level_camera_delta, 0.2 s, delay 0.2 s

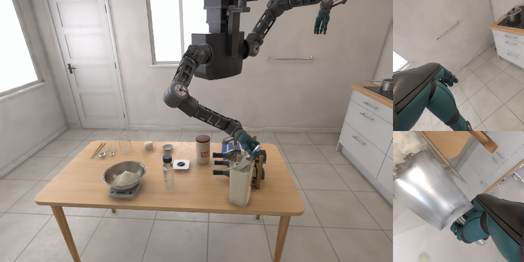R 255 578 909, -5 -4 -100, 88 46 -6, 0, tips 17 51 121, 24 54 126, 6 42 120, -10 43 56. L 796 88 1576, 3 100 -5, -22 -4 -97, 96, tips 15 12 123, 21 -106 124, 4 -106 125, -13 -107 122. Base. Camera 889, -1 44 90, 100 2 0

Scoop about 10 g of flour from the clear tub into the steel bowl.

R519490487507500516500t511522486i493474487m499498498r500499500 L500500500 B500500500
